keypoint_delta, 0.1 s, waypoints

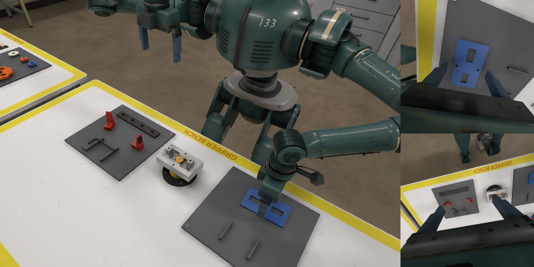R -104 350 713, 0 100 0, 80 0 -59, 110. L 201 617 403, 0 100 1, -54 0 -84, 88. Base. Camera 1459, 2 68 73, 100 -3 0

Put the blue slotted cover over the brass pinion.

R500500500 L498506500 B500500500
